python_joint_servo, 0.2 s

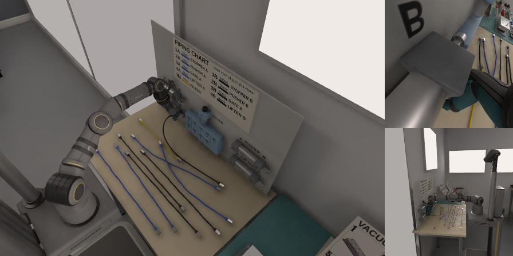R joints 143 -69 127 40 33 75 111, 648 159 91, 31 37 -87, -7 -91 -41, 22, tips 12 22 105, 18 57 106, 3 57 106. Torso joints 567. Base. Camera 106 -616 1058, 43 49 -75, 76 -65 1
arm.servo_j([2.496, -1.212, 2.212, 0.696, 0.569, 1.301, 1.945])
arm.gripper.move(0.022)
arm.move_thumb(0.012, 0.022, 0.105)
arm.move_index(0.018, 0.057, 0.106)
arm.move_middle(0.003, 0.057, 0.106)
torso.move(0.567)
base.move(0.000, 0.000, 0.000)

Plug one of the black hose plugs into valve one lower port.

arm.servo_j([2.474, -1.205, 2.202, 0.728, 0.561, 1.280, 1.947])
arm.move_index(0.018, 0.056, 0.106)
arm.move_middle(0.003, 0.056, 0.106)
